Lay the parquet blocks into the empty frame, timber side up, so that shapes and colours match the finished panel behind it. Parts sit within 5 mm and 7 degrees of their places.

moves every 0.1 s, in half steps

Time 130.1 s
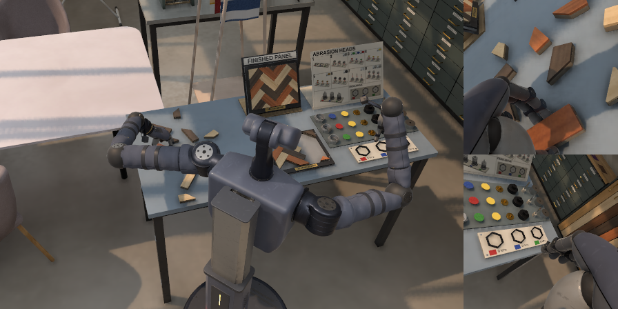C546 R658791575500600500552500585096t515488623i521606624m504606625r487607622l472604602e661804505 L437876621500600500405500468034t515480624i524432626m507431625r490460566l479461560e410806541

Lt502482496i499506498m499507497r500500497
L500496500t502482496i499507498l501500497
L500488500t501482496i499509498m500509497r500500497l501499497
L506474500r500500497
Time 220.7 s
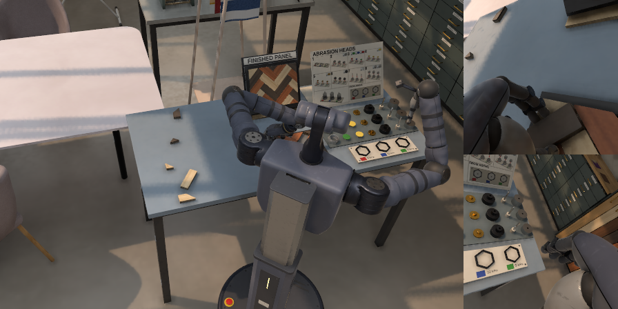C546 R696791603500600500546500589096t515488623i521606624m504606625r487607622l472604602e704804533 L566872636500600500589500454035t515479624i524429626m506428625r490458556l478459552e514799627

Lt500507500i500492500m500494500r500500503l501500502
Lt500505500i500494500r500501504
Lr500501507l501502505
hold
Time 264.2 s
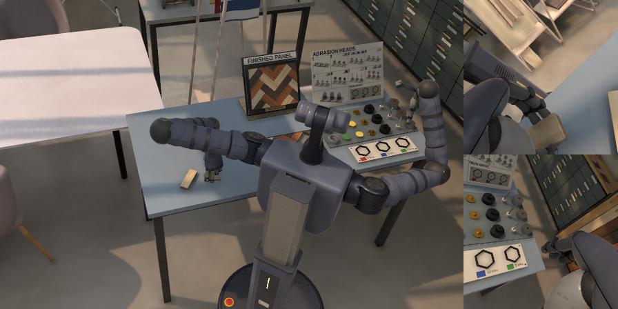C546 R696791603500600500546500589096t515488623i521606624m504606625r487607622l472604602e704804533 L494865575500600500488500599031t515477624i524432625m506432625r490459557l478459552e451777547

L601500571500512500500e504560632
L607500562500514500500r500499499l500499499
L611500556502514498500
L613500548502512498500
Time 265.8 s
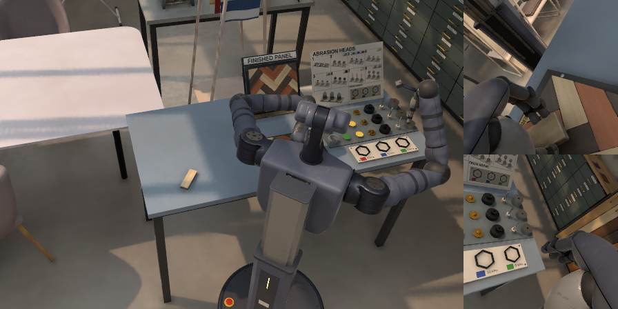C546 R696791603500600500546500589096t515488623i521606624m504606625r487607622l472604602e704803533 L589865621499600500530501595031t515477624i524432625m507432625r490457556l478458551e522810627

L607500558500516498500e628494502
L603500557502516498500e628488492
L595504555502514500500e628488480
L579510545502514500500
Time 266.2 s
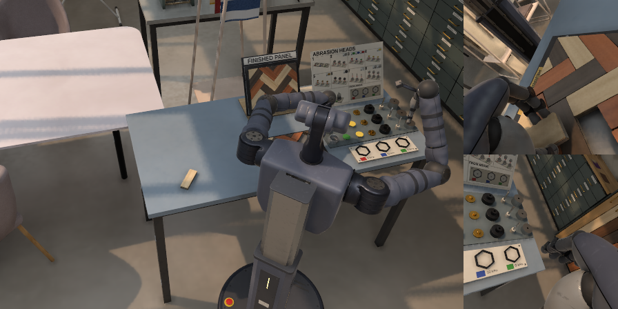C546 R696791603500600500546500589096t515488623i521606624m504606625r487607622l472604602e704803533 L611866632500600499540501592031t515477624i524432625m507432625r490457556l478458551e551808626

L561516535502512500500
L538518523502508498500
L520518516502506498500
L506512508
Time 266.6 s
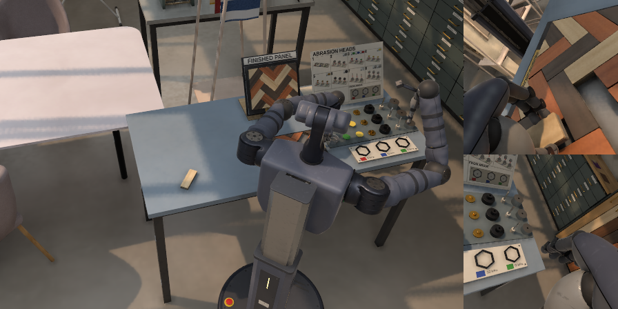C546 R696791603500600500546500589096t515488623i521606624m504606625r487607622l472604602e704803533 L619869637500600499546501589031t515477624i524432625m507432625r490457556l478458551e567808620

hold
L498500502502500500500
hold
hold
hold
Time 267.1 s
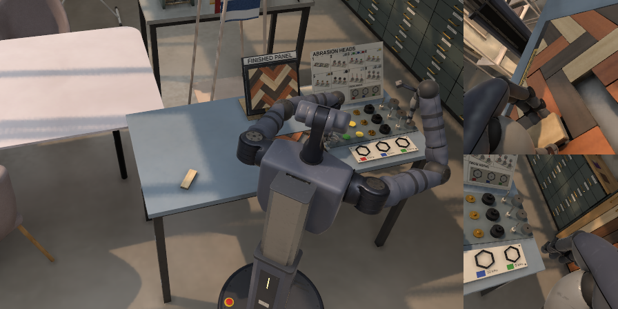C546 R696791603500600500546500589096t515488623i521606624m504606625r487607622l472604602e704803533 L618869637500600500546500589031t515477624i524432625m507432625r490457556l478458551e567809620

L500504500
L500508502500498500500
L500510500
L500508500
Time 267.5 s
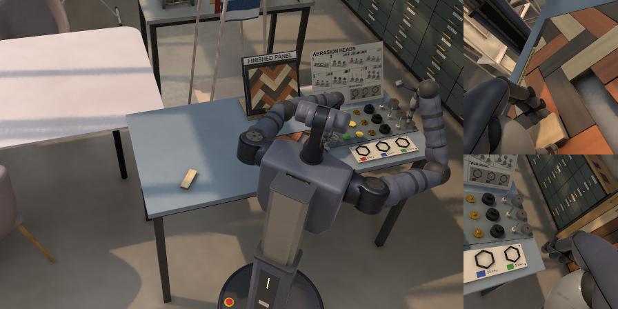C546 R696791603500600500546500589096t515488623i521606624m504606625r487607622l472604602e704803533 L618871637500600500545500589031t515477624i524432625m507432625r490457556l478458551e568809620

L500506500
L498504500
hold
hold
L500500498t502483496i499508498m499509496
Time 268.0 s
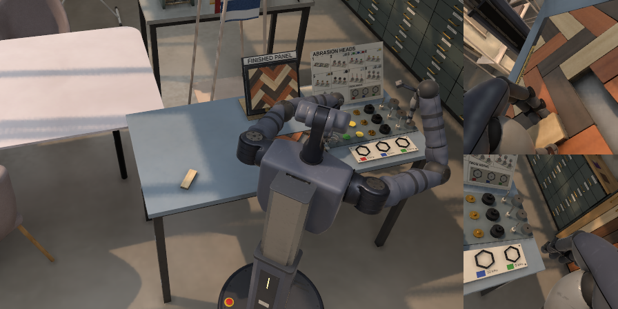C546 R696791603500600500546500589096t515488623i521606624m504606625r487607622l472604602e704803533 L618872637500600500545500589031t515477624i524432625m507432625r490457556l478458551e568810619

hold
hold
hold
Lt501491498i500504499m500504499
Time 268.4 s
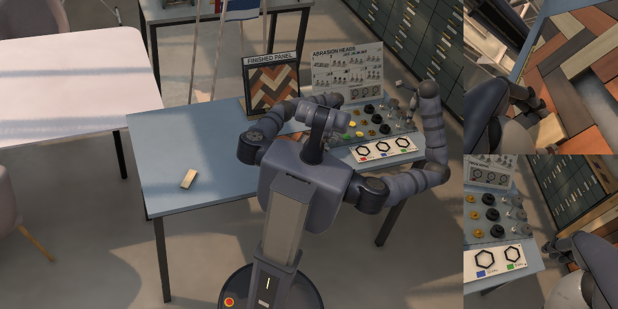C546 R696791603500600500546500589096t515488623i521606624m504606625r487607622l472604602e704803533 L618872637500600500545500589030t516477624i524432625m506432625r490457556l478458551e568810619

Lt499500500i501500500m500500501
Lt500502500i500498500m500498500
Lt500503500i500497500m500497500
Lt500503500i499496500m500496500
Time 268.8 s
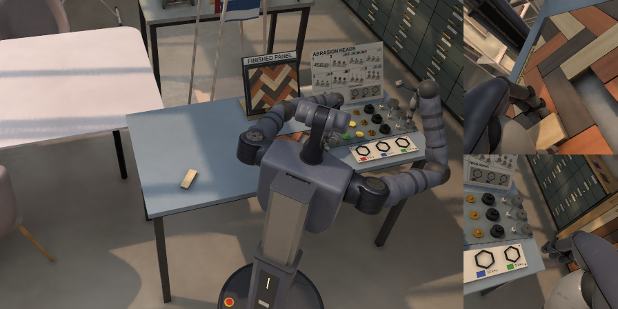C546 R696791603500600500546500589096t515488623i521606624m504606625r487607622l472604602e704803533 L618872637500600500545500589035t515480624i524430625m506430625r490457556l478458551e568810619

Lt500506500i500493500m500493500r500501502l500501501
Lt500504500m500494500r500504504l501503503
Lm500495500r500501505l500501504
Li500498500r500501503l500501503
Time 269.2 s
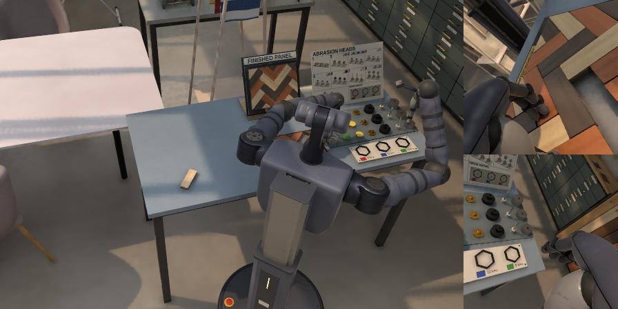C546 R696791603500600500546500589096t515488623i521606624m504606625r487607622l472604602e704803533 L618872637500600500545500589046t515484624i524423625m506423625r490459559l478460553e568810619

Lr500500506l501501506
L500494500
L500486500r500501505
L494478498500498500500r500500502
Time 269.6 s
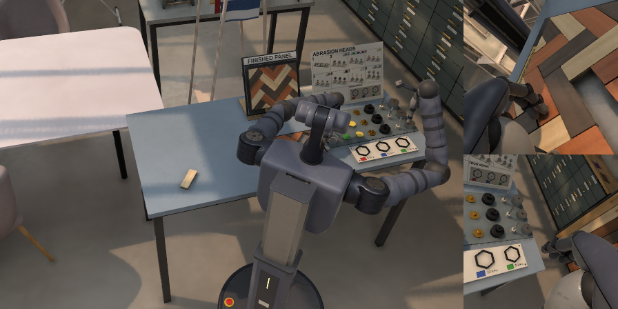C546 R696791603500600500546500589096t515488623i521606624m504606625r487607622l472604602e704803533 L618870637500600500545500589048t515485624i524422625m506422625r490460565l479461559e567809620

L486474494500492500500
L468478488500482500500
L446490481500472500500
L420498471500464500500e372508534
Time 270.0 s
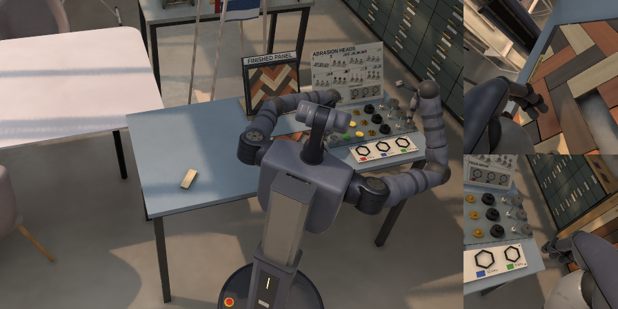C546 R696791603500600500546500589096t515488623i521606624m504606625r487607622l472604602e704804533 L612866634500600501534499594048t515485624i524422625m506422625r490460566l479461559e554809625

L395500461498462500500e344506524
L379500454498462498500e332504510
L375500450498462498500
L373500450498462500500
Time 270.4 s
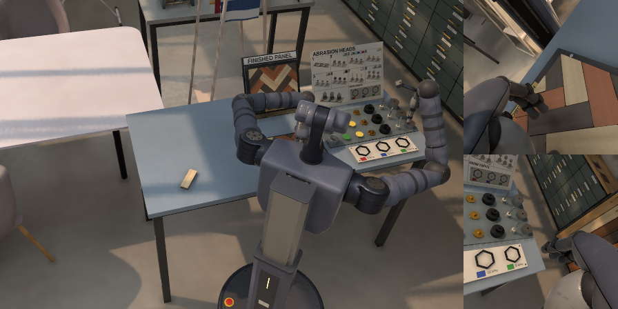C546 R696791603500600500546500589096t515488623i521606624m504606625r487607622l472604602e704803533 L588866625500600501507499600048t515485624i524422625m506422625r490460566l479461559e520810627

L375500452498462500500
L375500452498462500500
L375500452498462500500
L373500452498464500500
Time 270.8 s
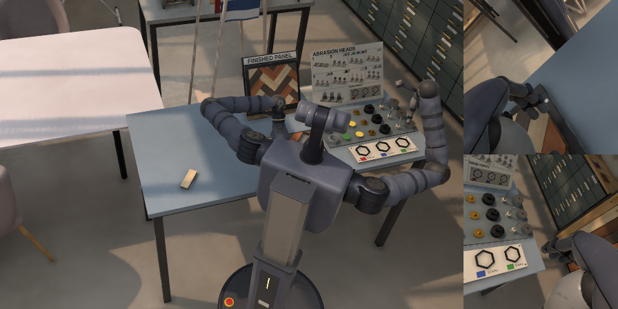C546 R696791603500600500546500589096t515488623i521606624m504606625r487607622l472604602e704804533 L562866615500600501479499598048t515485624i524422625m506422625r490460566l479461559e487807615

L375500452498464500500
L377500452498462500500
L377500452498462500500
L375500452498464502500
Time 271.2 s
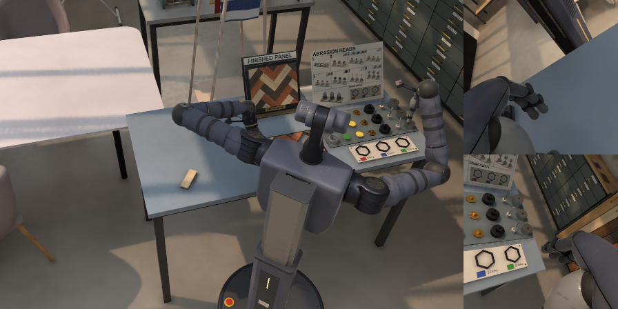C546 R696791603500600500546500589096t515488623i521606624m504606625r487607622l472604602e704803533 L536866605501600501453500588048t515485624i524422625m506422625r490460566l479461559e462797591

L375500452498464502500e432434361
L375500454500464500500
L377500454500462500500
L375500452500462502500
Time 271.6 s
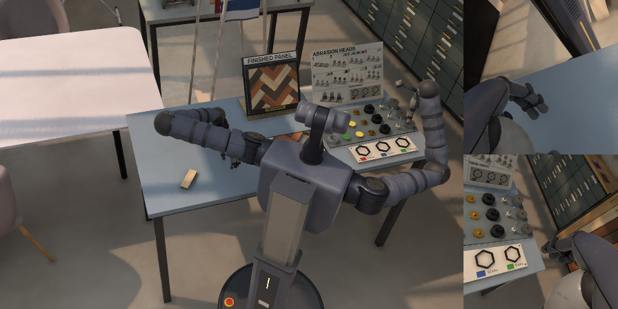C546 R696791603500600500546500589096t515488623i521606624m504606625r487607622l472604602e704804533 L509866594500600500431500572048t515485624i524422625m506422625r490460566l479461559e451782561

L375500452500464500500
L379502454498464500500
L385506458498464500500
L399510463500466502500e509490430
